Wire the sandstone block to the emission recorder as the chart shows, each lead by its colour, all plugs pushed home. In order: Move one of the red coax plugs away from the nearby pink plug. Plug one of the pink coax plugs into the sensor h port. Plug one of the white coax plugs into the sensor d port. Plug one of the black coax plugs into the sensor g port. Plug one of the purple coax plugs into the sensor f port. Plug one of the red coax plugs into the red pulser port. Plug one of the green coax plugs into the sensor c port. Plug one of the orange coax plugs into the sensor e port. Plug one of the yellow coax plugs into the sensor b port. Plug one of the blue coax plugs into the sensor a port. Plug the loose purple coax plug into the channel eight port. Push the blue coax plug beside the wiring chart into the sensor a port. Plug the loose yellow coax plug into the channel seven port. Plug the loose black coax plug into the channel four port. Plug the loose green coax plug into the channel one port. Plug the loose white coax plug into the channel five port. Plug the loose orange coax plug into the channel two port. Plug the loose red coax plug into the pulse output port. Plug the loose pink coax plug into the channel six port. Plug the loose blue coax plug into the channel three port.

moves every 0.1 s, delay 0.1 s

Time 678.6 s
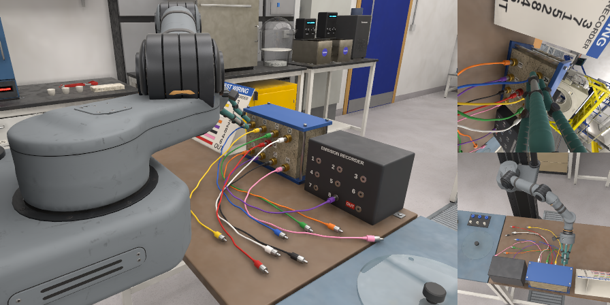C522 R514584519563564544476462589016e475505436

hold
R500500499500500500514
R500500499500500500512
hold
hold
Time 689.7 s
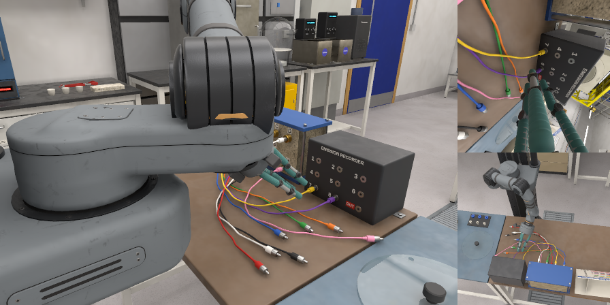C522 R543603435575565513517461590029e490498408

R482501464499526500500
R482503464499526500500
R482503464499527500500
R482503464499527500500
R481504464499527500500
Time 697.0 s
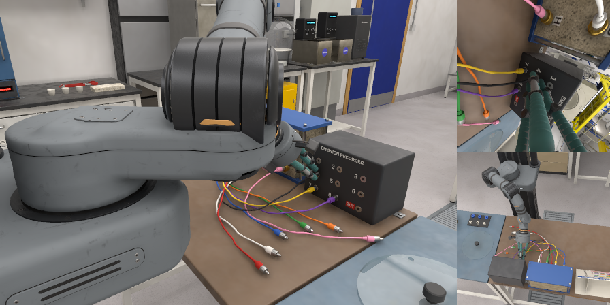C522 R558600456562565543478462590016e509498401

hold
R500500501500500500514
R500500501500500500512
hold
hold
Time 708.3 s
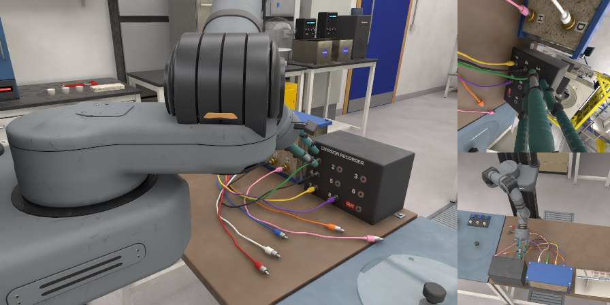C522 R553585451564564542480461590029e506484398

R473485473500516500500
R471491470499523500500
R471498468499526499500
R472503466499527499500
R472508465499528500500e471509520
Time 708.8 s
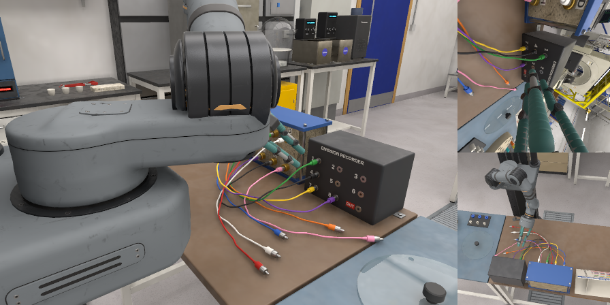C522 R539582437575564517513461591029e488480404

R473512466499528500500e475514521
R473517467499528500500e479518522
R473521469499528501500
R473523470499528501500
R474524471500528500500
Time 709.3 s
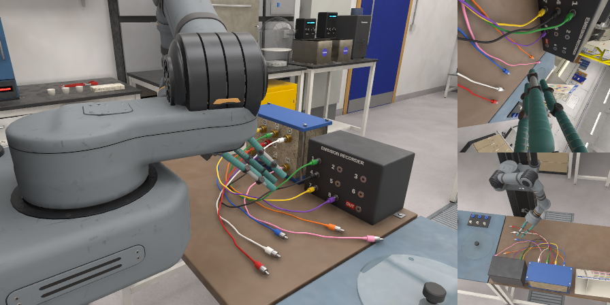C522 R525591420573564478556462573029e478489414

R476526472500528500500
R479527474500527501500
R484525478500523501500
R490521482500518501500
R495516488500511501500
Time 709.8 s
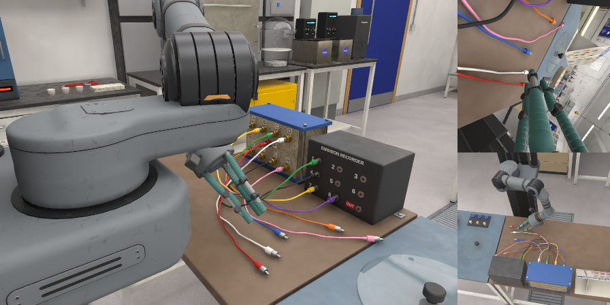C522 R515605406556564448582461541029e478502423

R499510493
hold
R501501499
hold
hold
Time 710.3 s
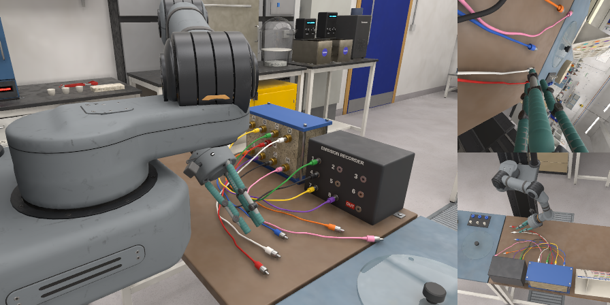C522 R515607405555564447583462540029e479504424

R502500498
R504501496
R508502492500501500500
R511503489
R513505488
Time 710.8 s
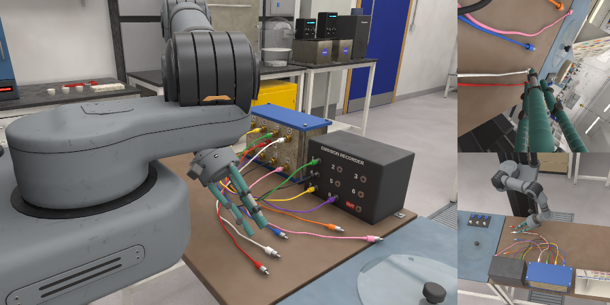C522 R519607402555564446584462539029e482504423

R513507488
R510510491
R505513495
R501513498
R500512500
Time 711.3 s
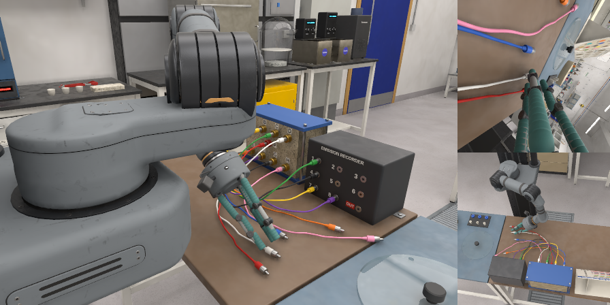C522 R523613398555564446584462539029e485509422

R499509501
R499506500501500501472
R500504500
hold
R501503501500500500500
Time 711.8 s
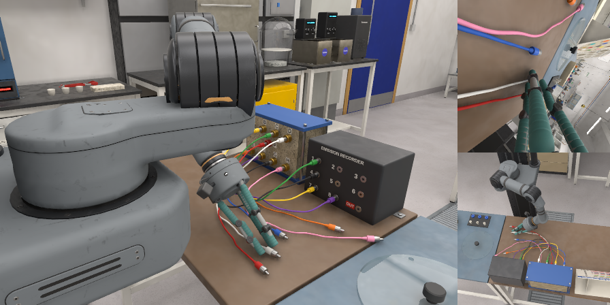C522 R522616398554565447584462539018e485511423

R502502500
hold
hold
hold
hold
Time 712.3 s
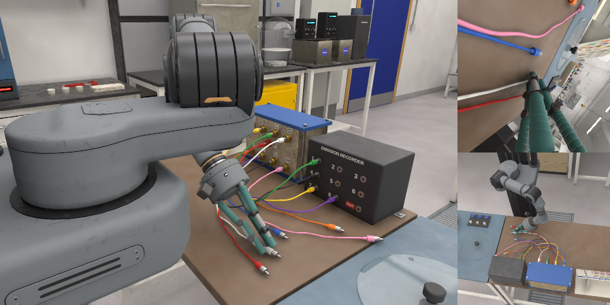C522 R522616398554565446584462539017e485511423

R502496501
R503489502500499500500
R505477503500495500500
R507467506500489500500
R510462510500483499500
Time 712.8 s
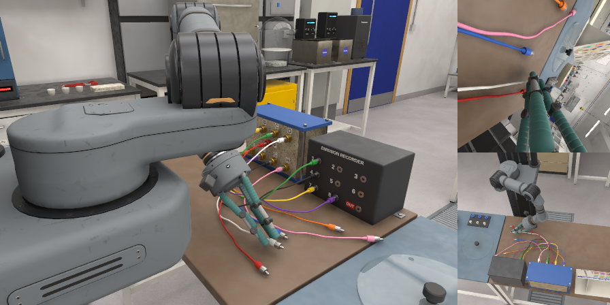C522 R524607400558566452581462545016e485502420

R514462514499478499500
R518465518499475499500
R521469521499475499500
R524474524499475498500e506478477
R526478527500475498500
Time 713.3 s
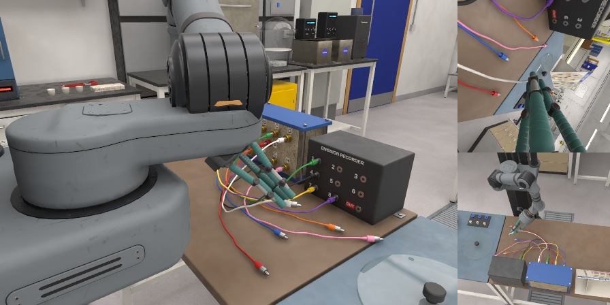C522 R534590410573565480554462575016e484485408

R528483529500474499500
R528486531500474499500
R529491531501475499500
R531496531501474500500
R532503530501474500500
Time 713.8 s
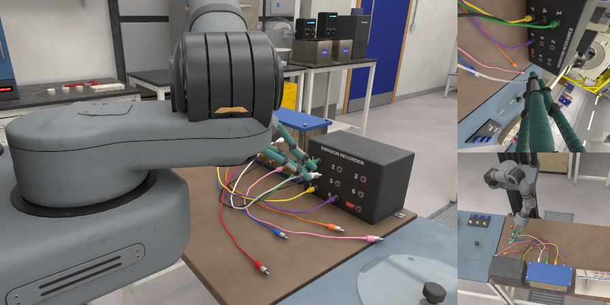C522 R550583426574565516514462592016e496479397

R531510528501474500500
R526521524501477499500
R520529519501480500500
R513531513501487500500
R507528507
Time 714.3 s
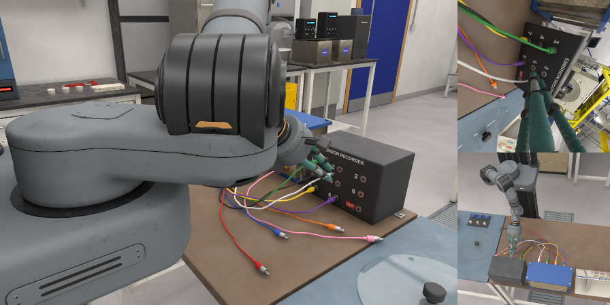C522 R562594437564564542480462590016e512490392

R504520504500498500500
R502513502
R501506500
hold
hold
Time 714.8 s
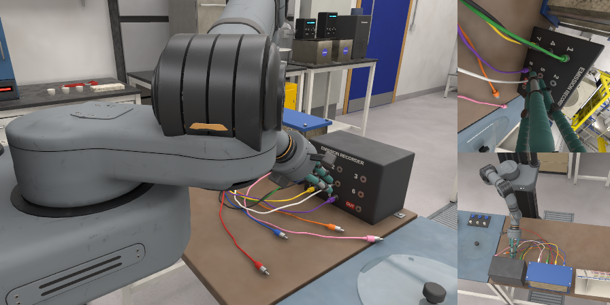C522 R563600438563564543478462590016e514495393

hold
R504500502500499500500
R507500503
R508500503
R507500504
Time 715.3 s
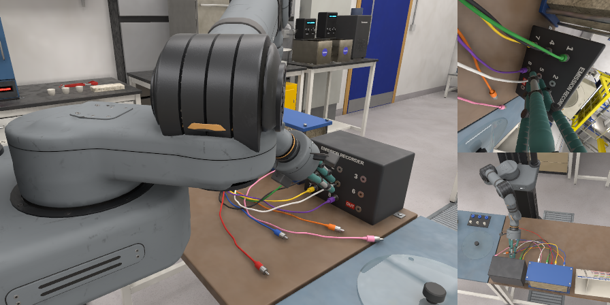C522 R566600439563564543477462590016e516496393

R507500505
R508500506501500500500
R511500507
R513500509
hold
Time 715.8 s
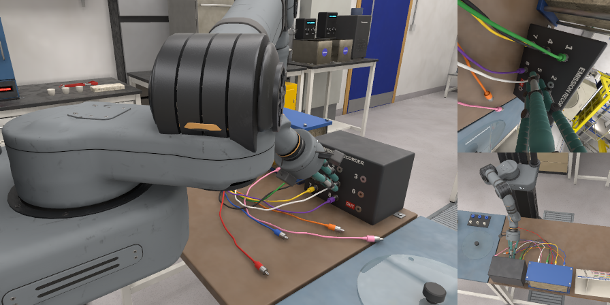C522 R568600441562566543477462590016e518496393

hold
R505500503
R501500500
R501500499
hold
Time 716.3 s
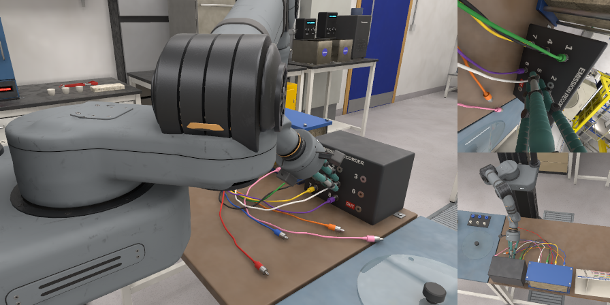C522 R568600441562564544477461589016e517496393

R501500499
hold
R501500499500500500515
R501500499500500500512
R500500499
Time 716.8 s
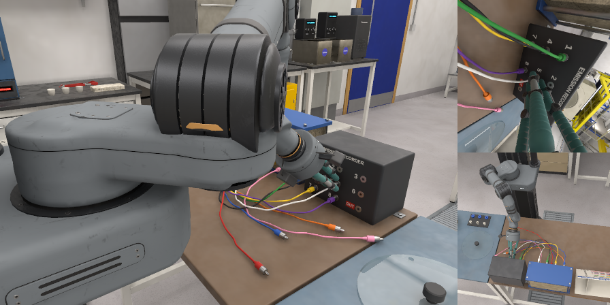C522 R568600441562564544477461589024e518496392

hold
hold
R498498500
R496495499
R493490496500501500500
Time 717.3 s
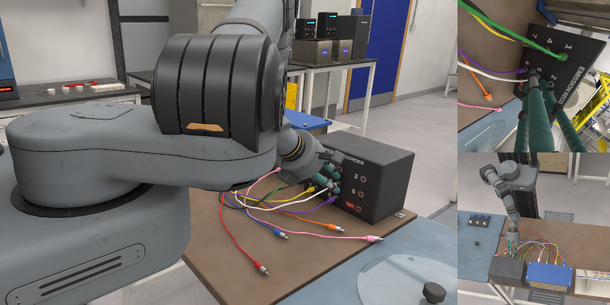C522 R567599440563564544477461589029e517495392

R490487493500503500500
R488484493500509500500
R487483494499515500500
R488482494499521500500
R489482493499525499500
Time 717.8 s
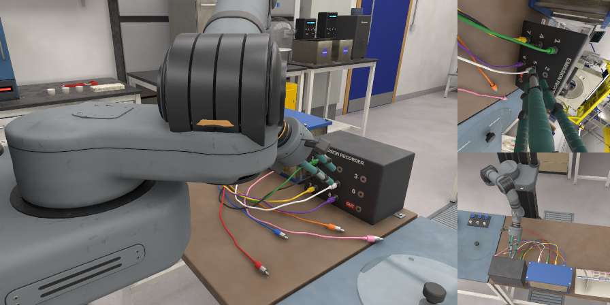C522 R561590436571565528500461592029e508487396

R488481493499526499500
R487482493499527500500
R484487492500527500500
R481494493500526500500
R481502493499526500500
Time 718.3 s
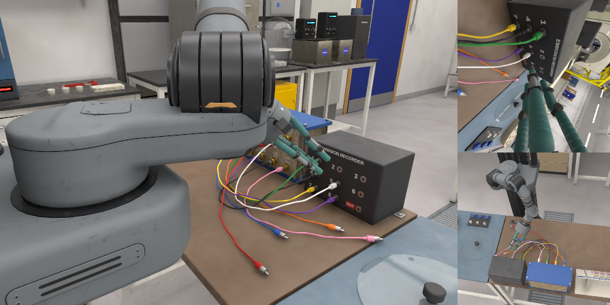C522 R552583432576565492542461582029e498483409

R483510494499526500500
R488516495500526500500
R493519495500525500500
R498518496500519500500
R500515497500513500500
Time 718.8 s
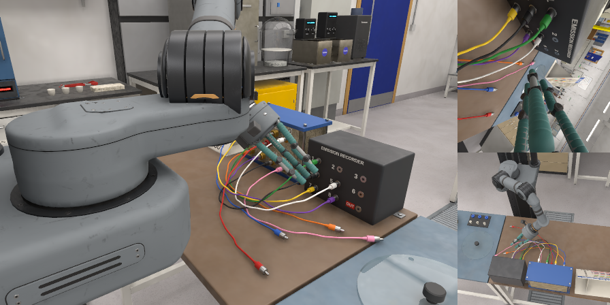C522 R548591430566564462571462559029e498495424

R501510497
R501506499
hold
R500501500500500500500
hold
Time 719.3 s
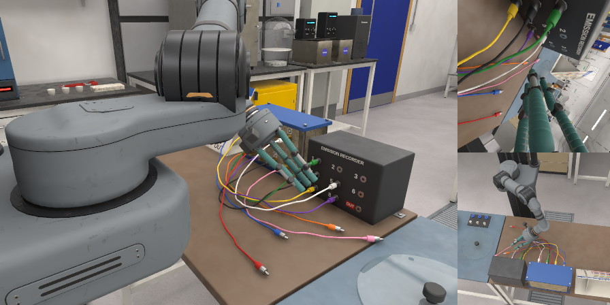C522 R548594429564564458574462555029e499498426

hold
R504500498
R508501495
R515503491
R520505487
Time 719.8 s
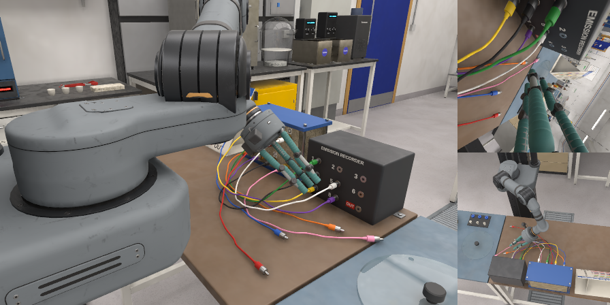C522 R551595427564564458574462555029e501498425

R523507484500499500500
R522510485
R518517487
R513524491
R507528496501499500500
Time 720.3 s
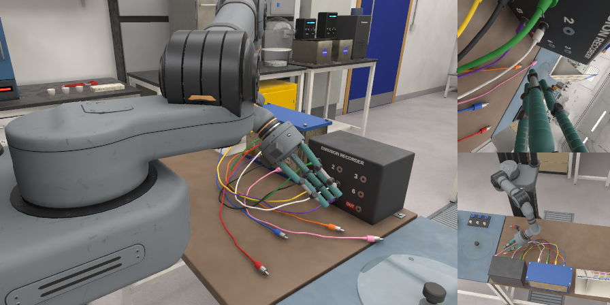C522 R562602420564564459574462556029e509504422

R501529500
R499526502
R498522502
R499515500
R500509500500500500472
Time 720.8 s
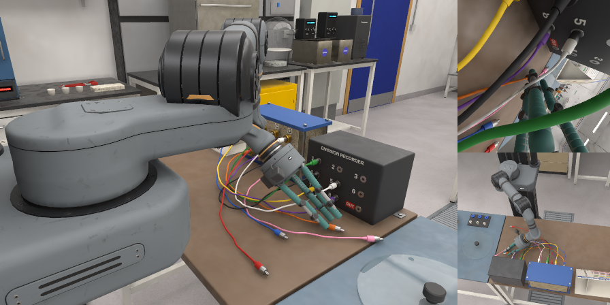C522 R562615420565564459573462556029e509515424

R501504500
R501503500
hold
hold
hold
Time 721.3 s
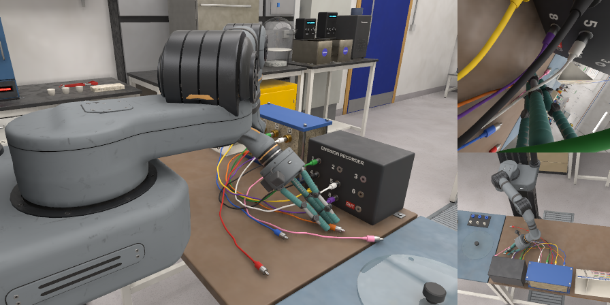C522 R562616420565564459573461556017e509516425

hold
hold
R500498500
R500495500
R500489502500498500500
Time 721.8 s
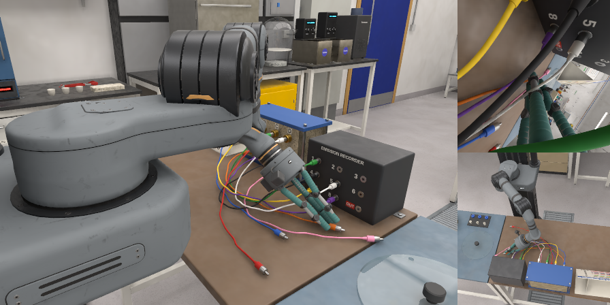C522 R562615420565564459573461556016e510515424

R501483503500495500500
R501480504500488500500e494478488
R500480504500481500500e491476481
R500480505499477500500
R500480507500476500500
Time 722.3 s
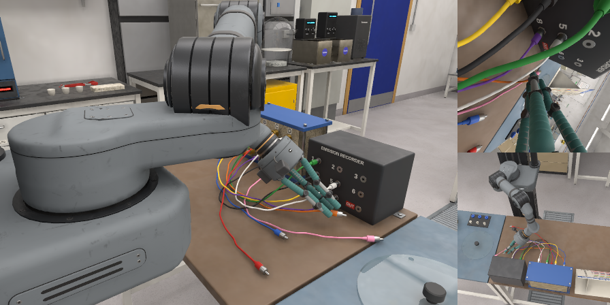C522 R562604423574565481553462576016e506502417

R500483507500475500500
R500482508500475500500
R500483508500475500500
R500483509500475500500
R500484510500475500500
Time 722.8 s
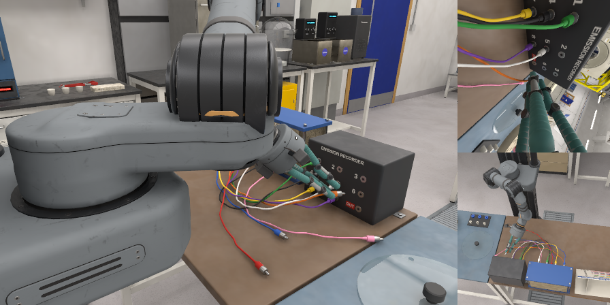C522 R562595427575565514516461591016e506491401

R500484511500475500500
R501485512500475500500
R501485513500478500500
R502488515500484500500
R504492516500492500500
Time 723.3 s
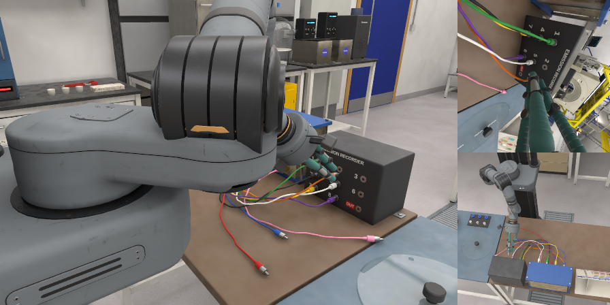C522 R562588433563565542479462590016e512483386

R505500514500497500500
R504507510
R503507504
R502504501
R501502500
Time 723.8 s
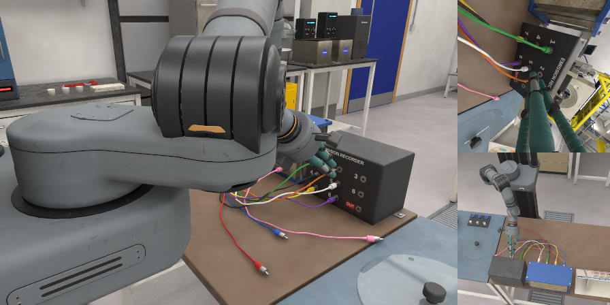C522 R564589438562565544477462589016e514485388

hold
hold
hold
hold
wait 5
R501500502501499499500
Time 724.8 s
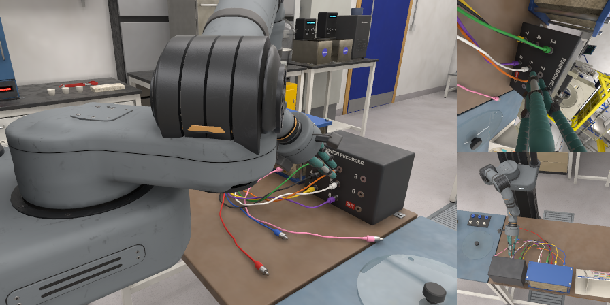C522 R564590438562565544477462589016e514485388

R502500504501498499500
R504500505
R506500505
R507500506
R509500506
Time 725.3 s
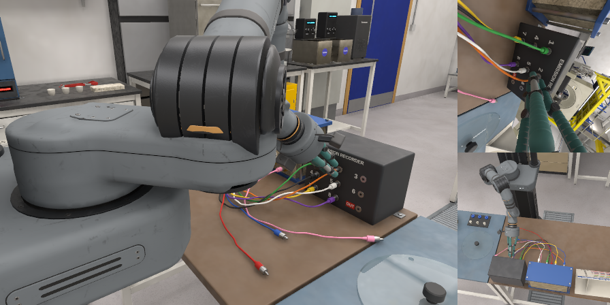C522 R566590440562564545475461589016e516486388

R511500508
R512500509
R511500508
hold
R504500504
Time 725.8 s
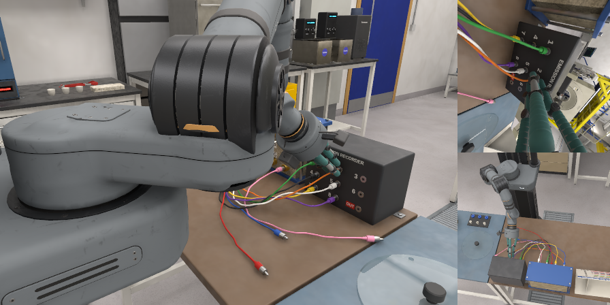C522 R567590441561566545475462589016e518486389

R500499501
R499499501
hold
hold
hold
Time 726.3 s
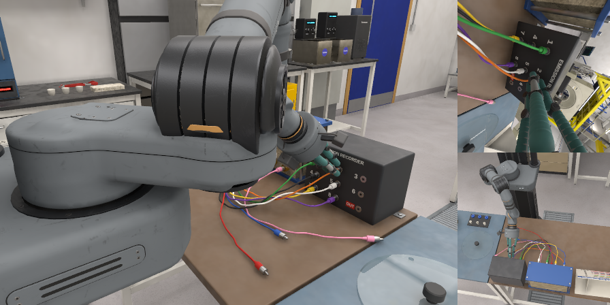C522 R567590441562564545475462589016e517487389

R499499501501500499515
R499499501501500499512
R499500500
hold
hold
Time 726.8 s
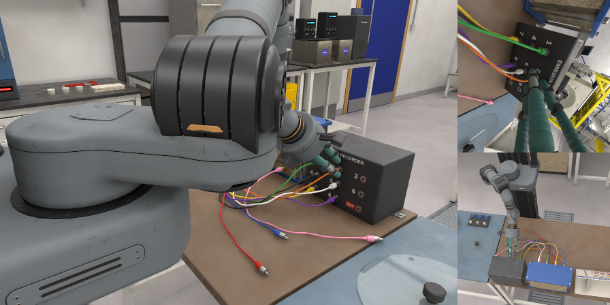C522 R567590441562563546475461589029e516487389

R498498497
R493495494
R485490488500502500500
R479488483500506500500
R474493480500513500500
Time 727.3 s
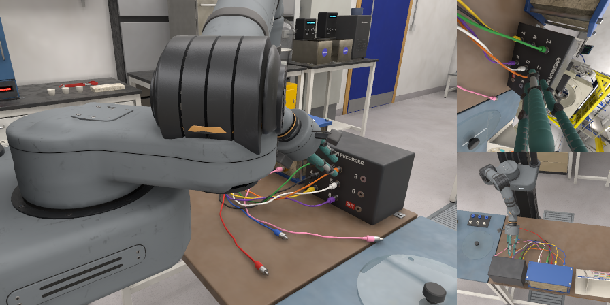C522 R560585435565563542480460590029e511483387

R472500479499520500500
R472505479499524500500
R473508478499526500500
R472510476500526500500
R472512475500526500500
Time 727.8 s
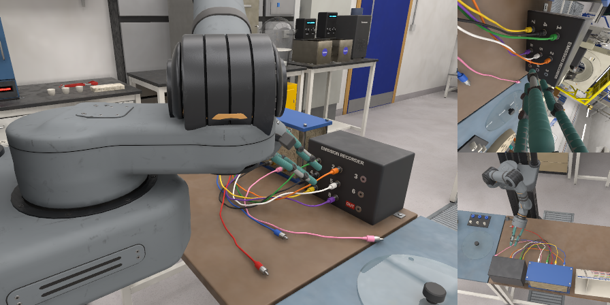C522 R545589423576563512520460590029e493484400

R471512476499527501500
R470513477499527501500
R471514478499526501500
R472514478500526501500
R472514478500526501500
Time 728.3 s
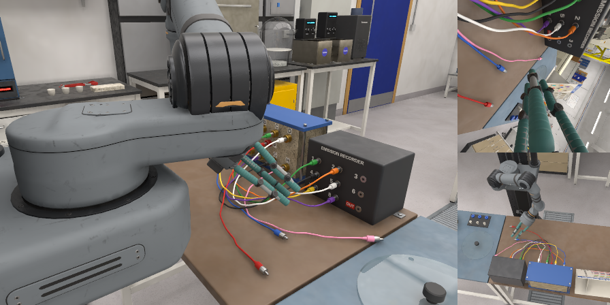C522 R532595412574564479555460573029e481491412

R472514478500526501500
R472514479500526501500
R473515480500526501500
R474515480500526501500
R476515479500526501500
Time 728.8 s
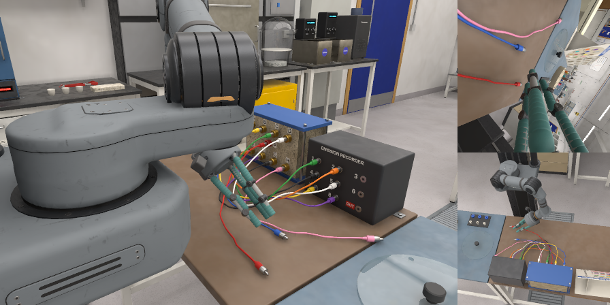C522 R517602401556564448583460540029e481499421

R481516482500522501500
R488516485500517501500
R494512490500510501500
R498508494
R500504498501501501500
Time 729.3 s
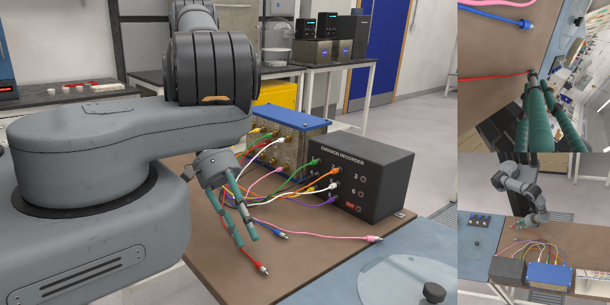C522 R512609394541564435590461518029e485506423

R500501499
hold
hold
R501501498e502501495
R503501495
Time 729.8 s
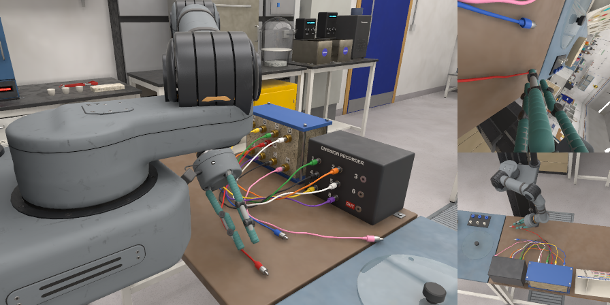C522 R512609394540565435591462518029e485505422

R506501489
R508502485
R508506485499500500500
R507509487
R505511492
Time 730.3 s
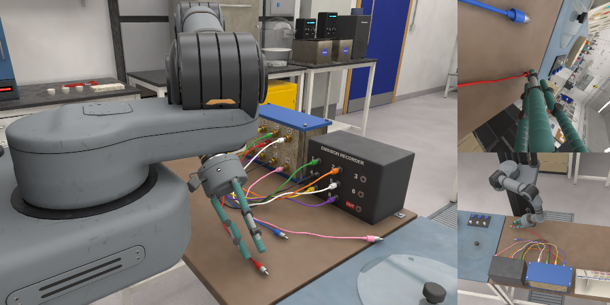C522 R516612387540564435591461518029e488507420

R502512497
R501509500
R500506501501500500472
R500504500
R500503500
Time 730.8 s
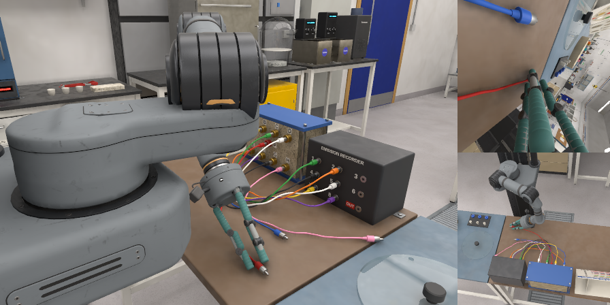C522 R516616386540564435591461518025e488511421

hold
hold
R501501500
hold
hold
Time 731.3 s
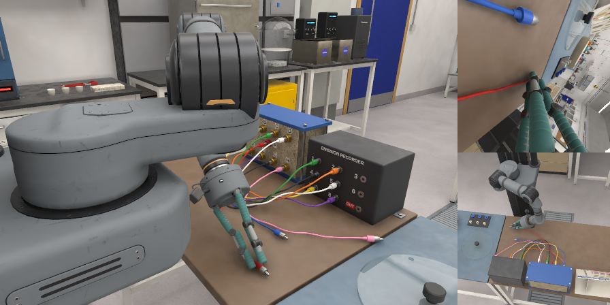C522 R516616386540564435591461518017e489511421

hold
R502495501
R503487502500499500500
R505474503499495500500
R508465506499489500500
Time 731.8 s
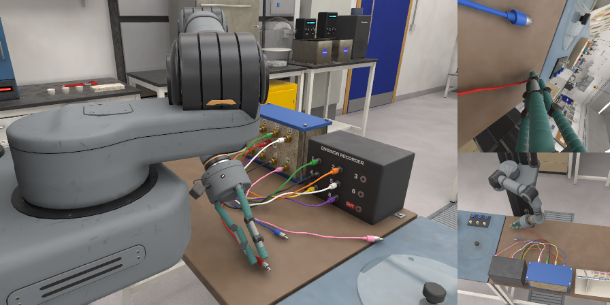C522 R518610387542565436590462520016e489505419

R514460509500482500500
R519461512499477499500
R523465515499474499500
R527469518499474498500
R531475521499474498500
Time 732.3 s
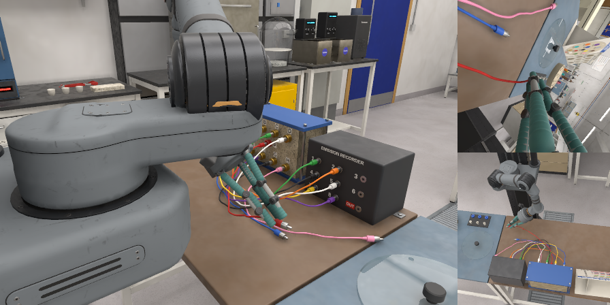C522 R528591394563565458575462555016e485486409

R534481523499474499500
R536488525500474499500
R538493525500474499500
R538499525500473499500
R538503526500473499500
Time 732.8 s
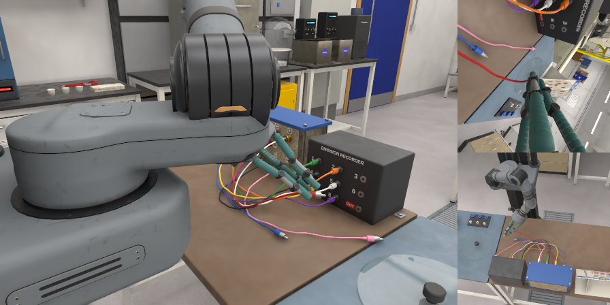C522 R548585407576565491542463583016e493480400

R537508525501473500500
R536512524501473500500
R534519523501473500500
R532526521501474500500
R525533518501476500500
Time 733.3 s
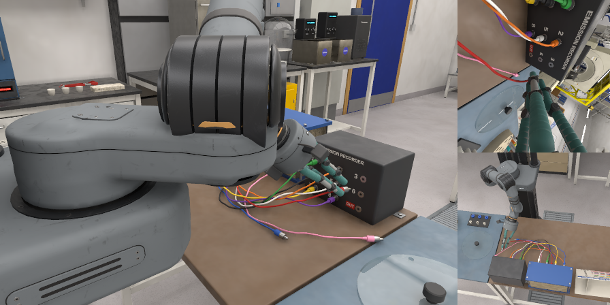C522 R566593419572564527499463593016e512487390

R519537514501479500500
R513535509501486501500
R509529505500493501500
R505521503500497500500
R502513501
